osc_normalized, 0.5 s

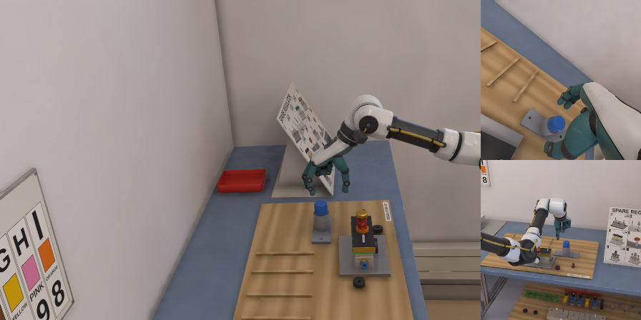R 582 -498 150, -1 2 -100, 98 -17 -1, 67, tips 15 6 124, 23 87 125, 6 88 125, -10 40 66, -22 39 59. Base. Camera 737 746 776, 4 -92 -39, -99 0 -12

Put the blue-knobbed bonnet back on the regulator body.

[0.097, -0.181, -0.170, 0.000, -0.002, -0.008, -0.39, 0.000, 0.000, 0.000, 0.000, 0.000, 0.000, 0.000, 0.000, 0.000, 0.000, 0.000, 0.000, 0.000, 0.000, 0.000, 0.000, 0.000, 0.000]
